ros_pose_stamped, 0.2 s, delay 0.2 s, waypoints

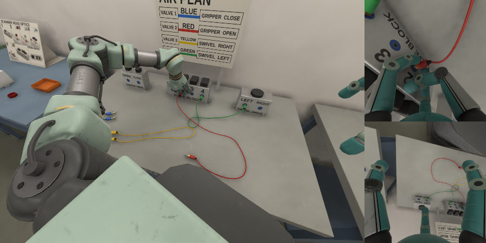R 363 -120 385, 0 0 -100, 0 100 0, 142, tips 0 -82 147, 71 41 147, -71 41 147. L 572 420 61, 31 9 -95, -91 -26 -32, 29, tips 0 -28 102, 17 -10 146, -17 -10 147. Base. Head 36 49. Camera 88 48 538, 52 39 -76, 59 -80 0
right_pose: {position: {x: 0.3632, y: -0.1203, z: 0.3850}, orientation: {x: -0.001, y: -1.000, z: 0.000, w: 0.002}}
right_gripper: {position: 0.1421}
right_thumb: {thumb_x: 0.0000, thumb_y: -0.0818, thumb_z: 0.1467}
right_index: {index_x: 0.0707, index_y: 0.0407, index_z: 0.1467}
right_middle: {middle_x: -0.0707, middle_y: 0.0407, middle_z: 0.1467}
left_pose: {position: {x: 0.5717, y: 0.4202, z: 0.0615}, orientation: {x: -0.787, y: 0.595, z: -0.097, w: 0.129}}
left_gripper: {position: 0.0289}
left_thumb: {thumb_x: 0.0000, thumb_y: -0.0283, thumb_z: 0.1022}
left_index: {index_x: 0.0170, index_y: -0.0097, index_z: 0.1461}
left_middle: {middle_x: -0.0169, middle_y: -0.0096, middle_z: 0.1468}
base: {forward: 0.0000, left: 0.0000, turn_left: 0.000}
head: {pan: 0.637, tilt: 0.860}

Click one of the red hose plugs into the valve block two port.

right_pose: {position: {x: 0.3629, y: -0.1207, z: 0.3850}, orientation: {x: -0.001, y: -1.000, z: -0.001, w: 0.001}}
left_pose: {position: {x: 0.5565, y: 0.4139, z: 0.0595}, orientation: {x: -0.793, y: 0.584, z: -0.102, w: 0.137}}
left_gripper: {position: 0.0282}
left_thumb: {thumb_x: 0.0000, thumb_y: -0.0287, thumb_z: 0.1026}
left_index: {index_x: 0.0169, index_y: -0.0097, index_z: 0.1461}
left_middle: {middle_x: -0.0171, middle_y: -0.0083, middle_z: 0.1453}
base: {forward: -0.0001, left: 0.0004, turn_left: 0.000}
